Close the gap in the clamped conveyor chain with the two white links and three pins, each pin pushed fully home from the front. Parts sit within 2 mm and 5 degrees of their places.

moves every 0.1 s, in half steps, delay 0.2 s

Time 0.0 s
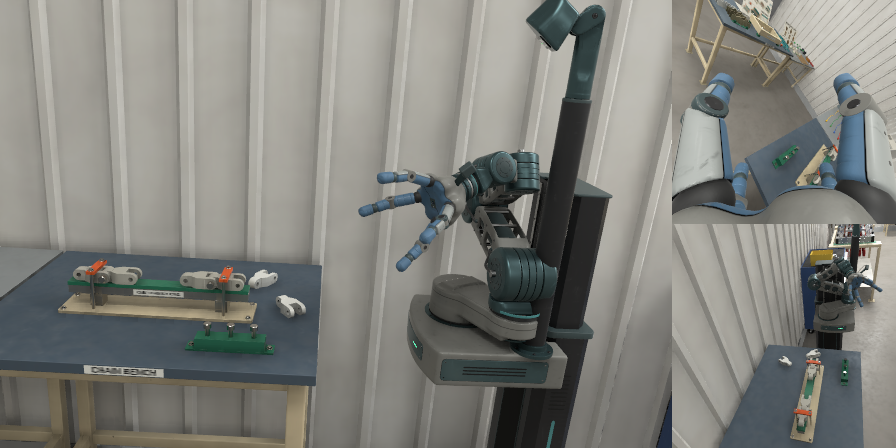C517 R533575503420533450447502585161t500407658i593500658m500593658r407500658e597585587

hold
Ri503500499r497500499
Ri511500495r489500495
Ri518500490r482500490
Ri523500486r477500486
Ri515500490r485500490
Ri514500490r486500490
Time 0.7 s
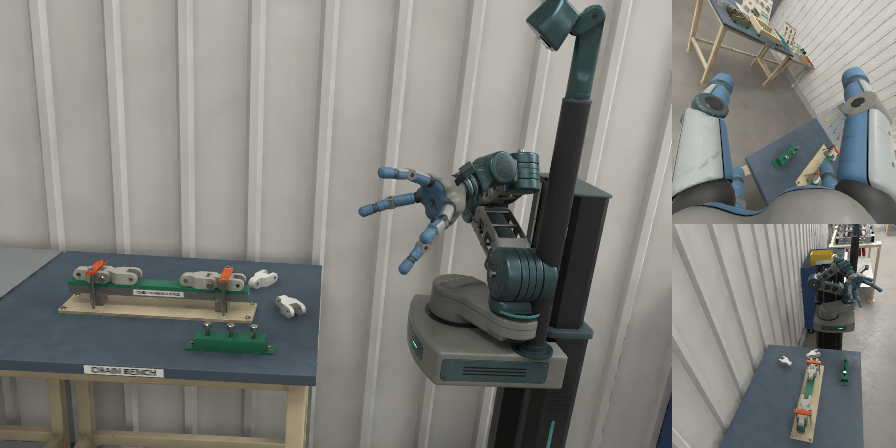C517 R533575503420533450447502585161t500407658i609500649m500593658r391500649e597585587

Ri509500492r491500492
hold
Rt500501500m500499500
R500500500508496504500t500512500i501500499m500488500r499500499
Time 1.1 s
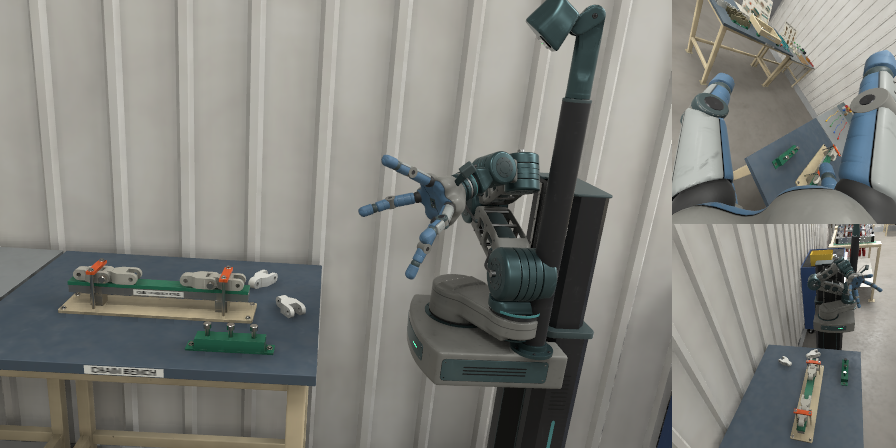C517 R533575503420533450447502585161t500407658i623500639m500593658r377500639e597585587

R500500500520492513500
R500500500520492513500t500511499m500489499
Rt500511499m500490499
Rt500512500m500489500
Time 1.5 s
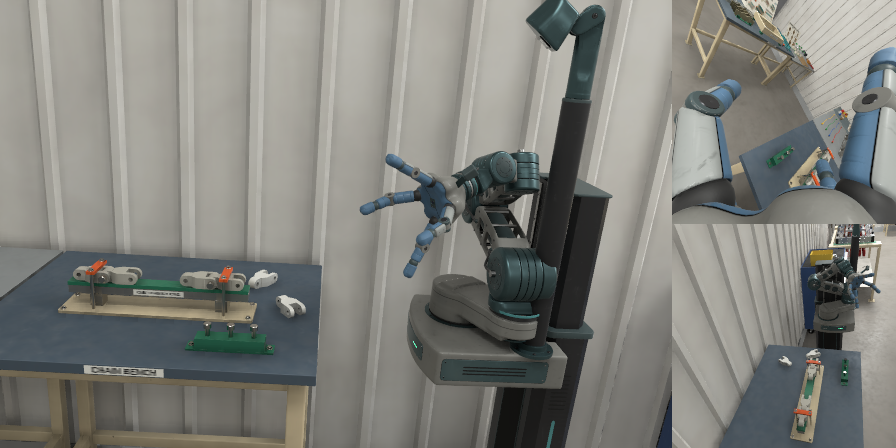C517 R533575503420533450444490582144t500419658i624500638m500581658r376500638e598585587

R500500500500500500500t500512500m500488500
Rt500513500m500488500
Rt500512500m500488500
R498494501t500512500m500488500
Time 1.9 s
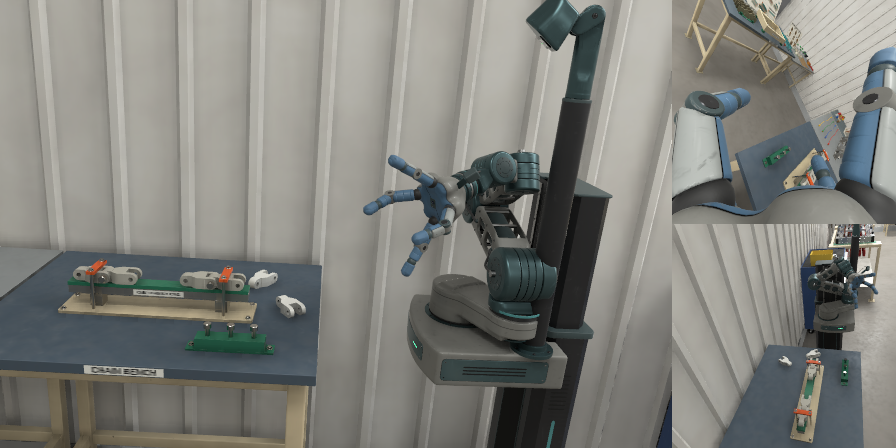C517 R533575502420533450444489582115t500434657i624500638m500568658r376500638e598585587

R498482501t500512500m500488500e497484499
R500468500t500512500m500488500e498468501
R500462500t500512492m500488500e498460501
R500468500t500512482m500488492e498466501
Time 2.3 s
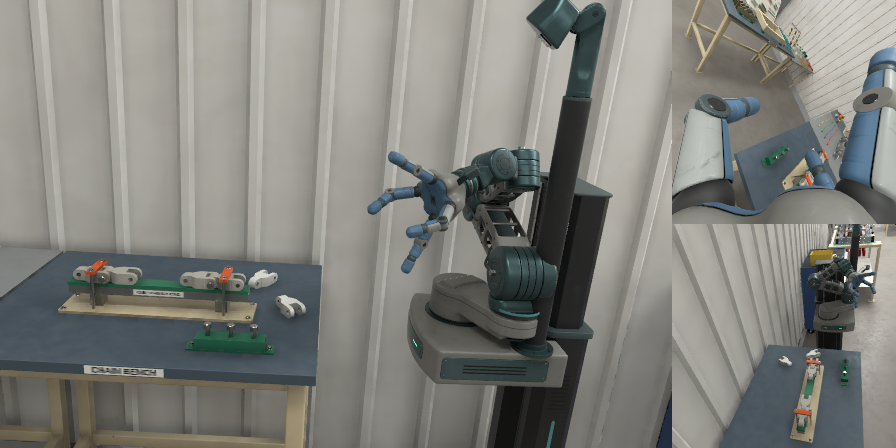C517 R532571503420533450444489582082t500452657i624500638m500553658r376500638e598582587

R500482500t500514473m500488483
Rt500511479m500487474
Rt500510488m500488477
Rt500509496m500489485
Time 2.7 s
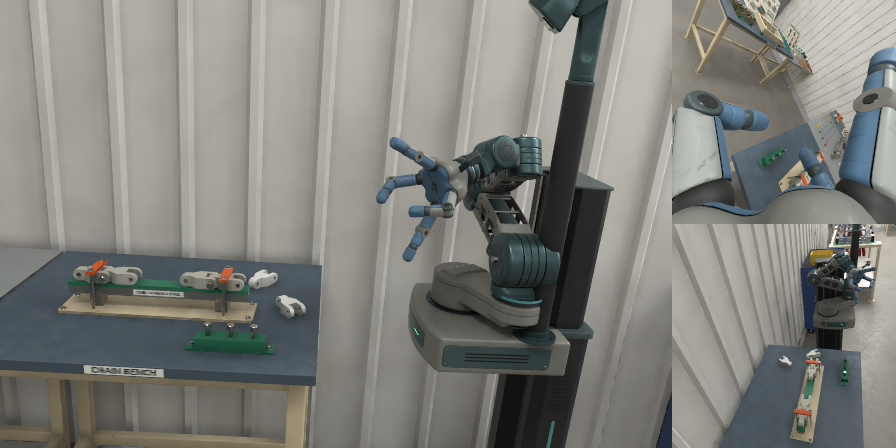C517 R533567503420533450444489582052t500467632i624500638m500539643r376500638e597577587

Rm500490493
Rt500505499m500492497
Ri501500499m500494499r499500499
Rt500502500i491500508r509500508
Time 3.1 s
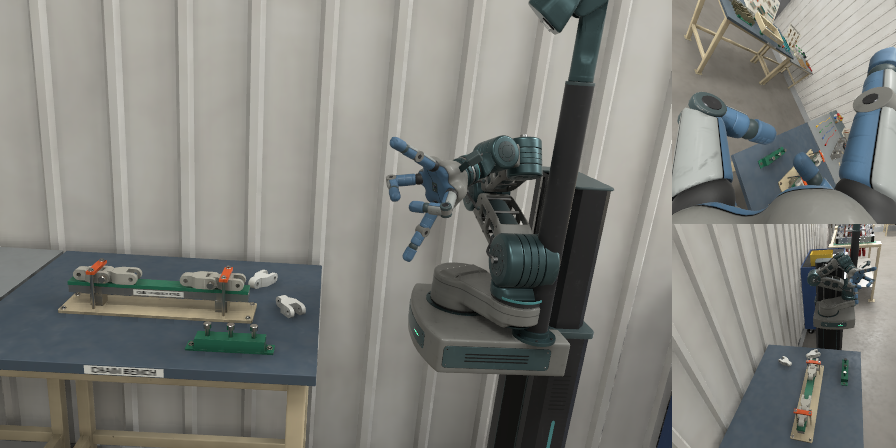C517 R533567503420533450444489582031t500476628i624500638m500526628r376500638e598577587

Ri486500511r514500511
Ri486500511r514500511
Ri485500510r515500510
Ri484500509r516500509
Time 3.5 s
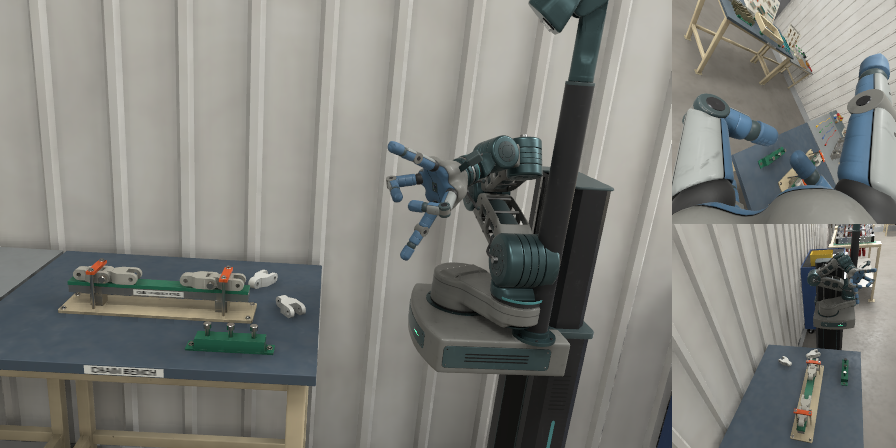C517 R533567503420533450444489582026t500478628i613500647m500523628r387500647e598577587

Ri484500509r516500509
Ri484500508r516500508
Ri483500507r517500507
Ri483500506r517500506
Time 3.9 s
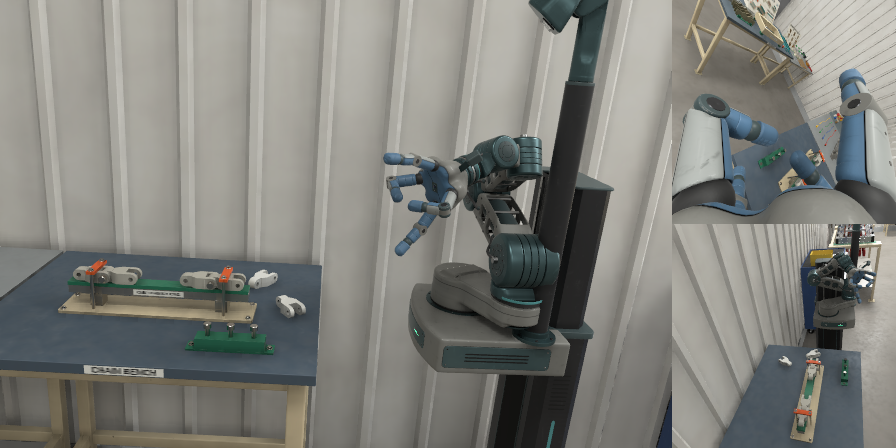C517 R533567503420533450444489582026t500478628i593500659m500523628r407500659e598577587

Ri484500505r516500505
Ri487500503r513500503
Ri490500502r510500502
Ri493500501r507500501
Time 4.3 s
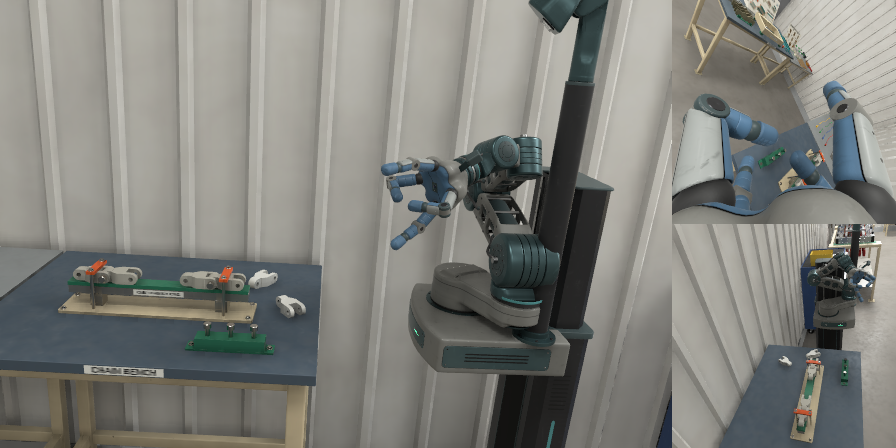C517 R533567503420533450444489582026t500478628i576500664m500523628r424500664e598577587

Ri494500500r506500500 B502500500
Ri494500500r506500500 B512500498
Ri495500500r505500500 B528500495
Ri494500500r506500500 B542500492
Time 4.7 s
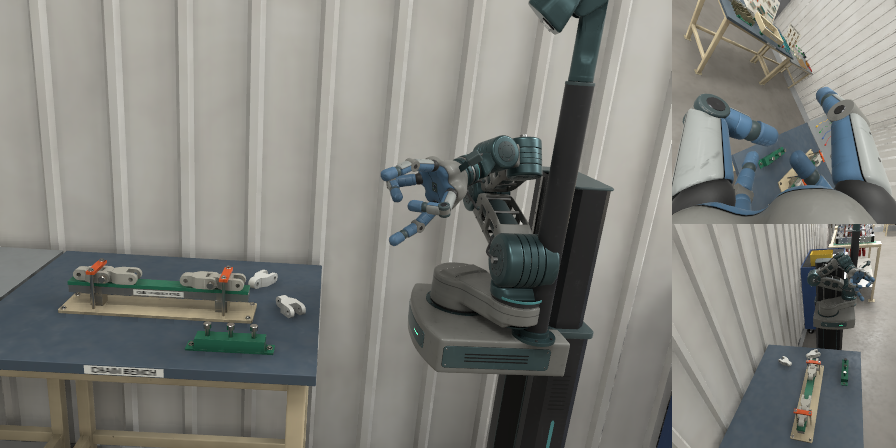C517 R531567503420533450444489582026t500478628i568500665m500523628r432500665e596577587

Ri494500500r506500500 B548500491
Ri494500500r506500500 B546500491
Ri495500499r505500499 B536500493
Ri495500499r505500499 B521500496
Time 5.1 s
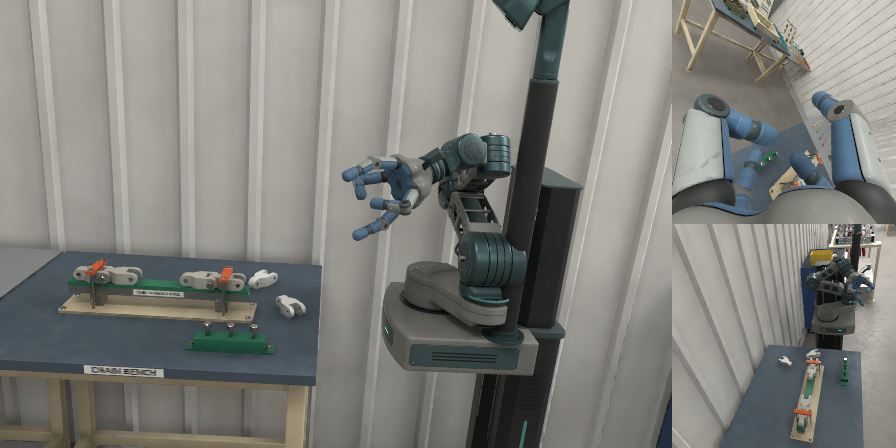C517 R510567503419533452446489583026t500478628i561500665m500523628r439500665e577577586

Ri495500499r505500499
Ri495500499r505500499
Ri495500499r505500499
Ri495500499r505500499
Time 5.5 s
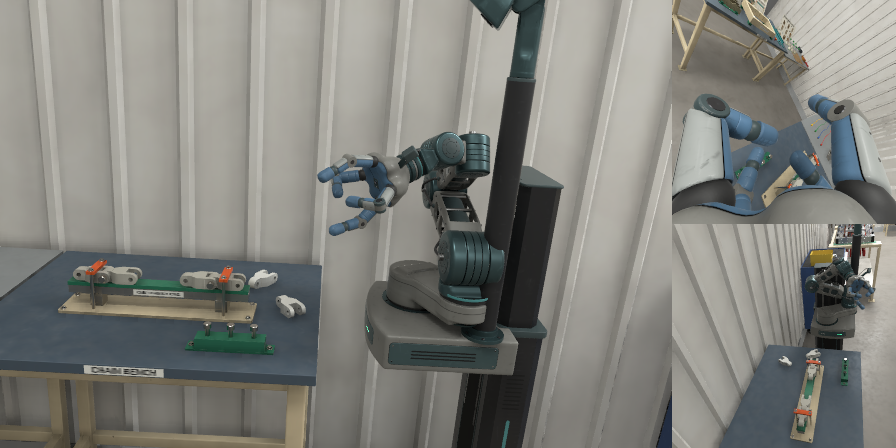C517 R505567504418533452446489584026t500478628i555500664m500523628r445500664e572577586

Ri495500498r505500498
Ri495500498r505500498
Ri495500498r505500498
Ri494500498r506500498
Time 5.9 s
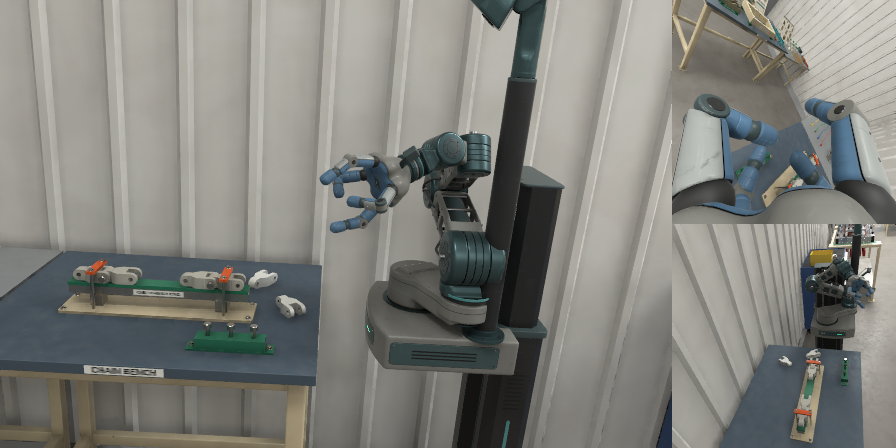C517 R504567504419533452446489584026t500478628i549500662m500523628r451500662e572577586

Ri494500498r506500498
Ri494500498r506500498
Ri495500498r505500498
R498502501502500499500i496500498r504500498
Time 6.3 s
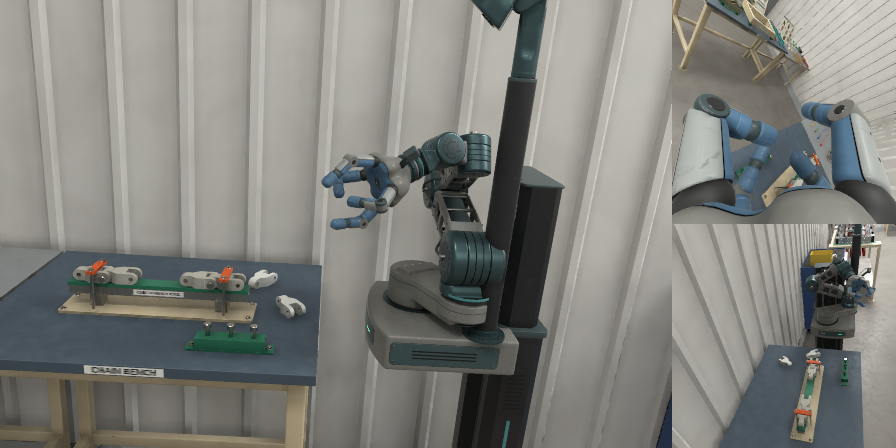C517 R504567504419533452446489584026t500478628i543500660m500523628r457500660e572577586

R497504499505502497500
R494508502510504493500e514480488
R491512501514506488500e524470479
R486518504519508485500e529466471
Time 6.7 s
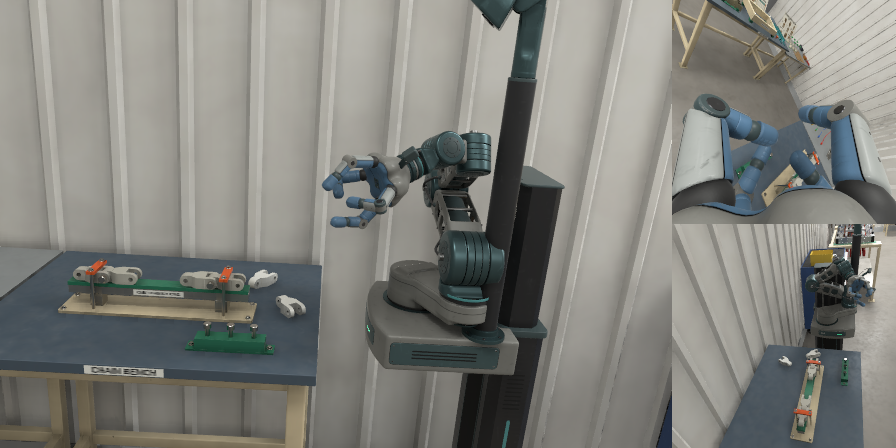C517 R504568504419536455447487584026t500478628i539500658m500523628r461500658e573575585

R483526507523510480500e530454458
R482530509526510473500e526448449
R477534513528512470500e526440435
R466538520534516468500e527434417
